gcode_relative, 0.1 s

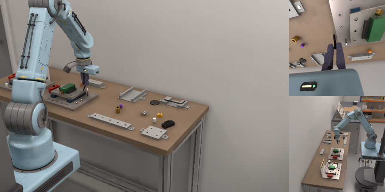R 512 124 113, -4 0 -100, 0 100 0, 8. Base. Camera -611 -850 743, 78 45 -43, 50 -87 0

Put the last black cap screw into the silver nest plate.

G91 G1 X-1.1 Y5.7 Z-0.3 A0.0 B-3.8 C0.0 S5.7
